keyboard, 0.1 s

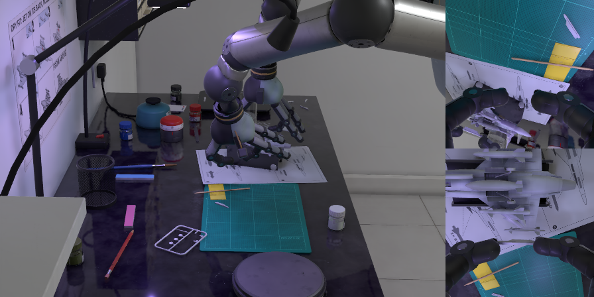R 103 618 1489, 2 99 10, 98 0 -19, 29, tips 0 -27 129, 23 92 137, 0 20 130, -23 92 138. L 44 630 1345, 16 90 40, -97 22 -10, 19, tips 0 19 128, 23 -102 129, 0 -18 131, -23 -103 129. Base. Camera 1476, 1 41 91, 100 -1 0

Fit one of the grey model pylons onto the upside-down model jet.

R> f10 w1 j1 x15 L> a7 f5 s4 k4 q6 l1
